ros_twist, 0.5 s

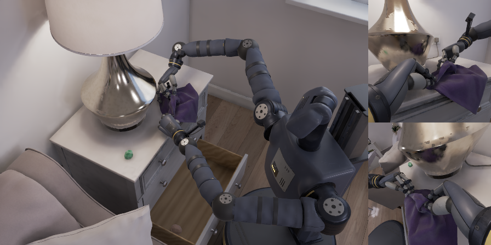R 384 -537 776, -11 76 -64, 99 5 -11, 0, tips 18 43 123, 26 52 126, 6 45 124, -12 101 123, -22 42 51. L 420 -428 759, -20 -75 -63, -60 60 -52, 0, tips 14 -42 126, 25 -48 125, 6 -52 127, -10 -43 56, -22 -42 51. Camera 692 661 2007, -19 -63 -75, -96 28 1

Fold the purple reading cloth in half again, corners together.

right_twist: {linear: {x: 0.000, y: 0.000, z: 0.000}, angular: {x: 0.00, y: 0.00, z: 0.00}}
right_gripper: {position: 0.000}
right_thumb: {thumb_x: 0.000, thumb_y: 0.000, thumb_z: 0.000}
right_index: {index_x: 0.000, index_y: 0.000, index_z: 0.000}
right_middle: {middle_x: 0.000, middle_y: 0.000, middle_z: 0.000}
right_ring: {ring_x: -0.008, ring_y: 0.009, ring_z: -0.003}
right_little: {little_x: 0.000, little_y: 0.000, little_z: 0.000}
left_twist: {linear: {x: 0.000, y: 0.000, z: 0.000}, angular: {x: 0.00, y: 0.00, z: 0.00}}
left_gripper: {position: 0.000}
left_thumb: {thumb_x: 0.000, thumb_y: 0.000, thumb_z: 0.000}
left_index: {index_x: 0.000, index_y: 0.000, index_z: 0.000}
left_middle: {middle_x: 0.000, middle_y: 0.000, middle_z: 0.000}
left_ring: {ring_x: 0.000, ring_y: 0.000, ring_z: 0.000}
left_little: {little_x: 0.000, little_y: 0.000, little_z: 0.000}
